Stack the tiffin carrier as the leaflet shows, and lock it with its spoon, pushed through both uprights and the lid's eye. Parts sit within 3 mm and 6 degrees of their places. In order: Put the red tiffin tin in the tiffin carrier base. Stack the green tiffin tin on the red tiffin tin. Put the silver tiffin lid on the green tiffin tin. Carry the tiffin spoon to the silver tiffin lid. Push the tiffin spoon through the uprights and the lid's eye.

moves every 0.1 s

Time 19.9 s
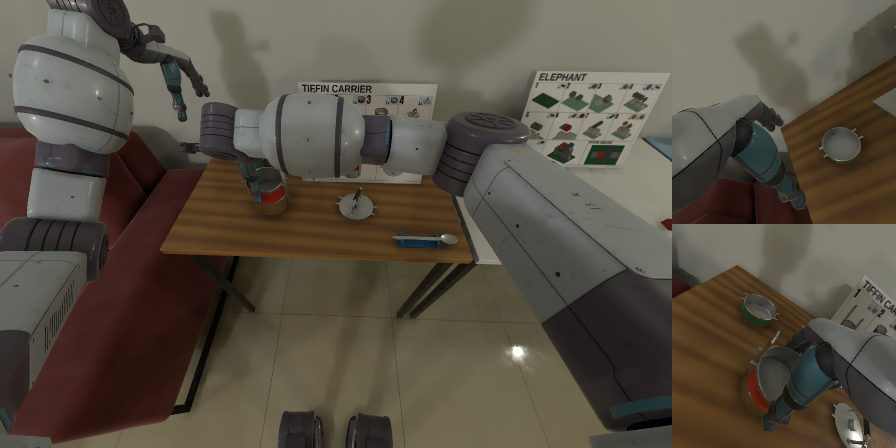C554 R449617373502600498514502599114t521488652i530625655m506619655e559560328 L398581417500600500494500400119t521514652i530370654m506370654e378589299 E503554

Rt500499500i500501500m500503500
Rt500498499i500502499m500507500
Ri500504499m500510500
Ri500505499
Ri500506498
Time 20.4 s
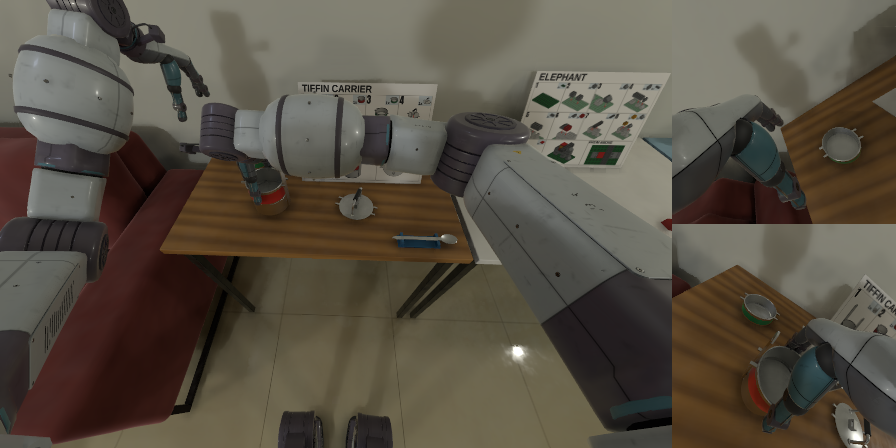C554 R449617373502600498514502599119t521486651i530629654m506629655e559560327 L398581417500600500494500400119t521514652i530370654m506370654e378589299 E503554

Ri500503499
Ri500501500
Ri500498501
hold
hold
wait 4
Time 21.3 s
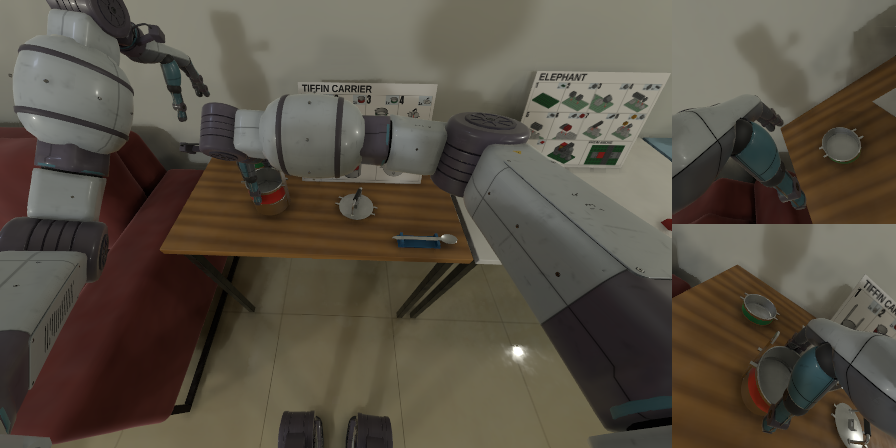C554 R449617373502600497514502599119t521486651i530628654m506630655e559560327 L398581417500600500494500400119t521514652i530370654m506370654e378589299 E503554

R500495499
R500488499
R500482500e501490502
R500481500e499486503
R500479500
